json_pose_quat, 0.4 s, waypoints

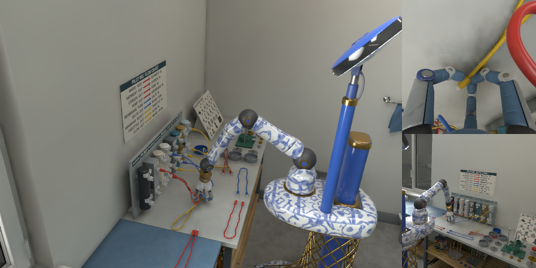R 567 23 19, 12 -13 -98, 97 -21 15, 7, tips 0 -16 131, 8 6 130, -4 9 129. Base. Camera 174 1535 1158, 23 -87 -43, -96 -27 2
{"arm": {"position": [0.567, 0.023, 0.019], "rotation": [0.091, 0.778, 0.622, 0.007], "gripper": 0.007, "thumb": [0.000, -0.016, 0.131], "index": [0.008, 0.006, 0.130], "middle": [-0.004, 0.009, 0.129]}, "base": [0.000, 0.000, 0.000]}

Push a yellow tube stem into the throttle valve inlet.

{"arm": {"position": [0.567, 0.023, 0.021], "gripper": 0.000, "thumb": [0.000, 0.002, 0.119], "index": [-0.011, -0.006, 0.112], "middle": [0.010, -0.006, 0.113]}}
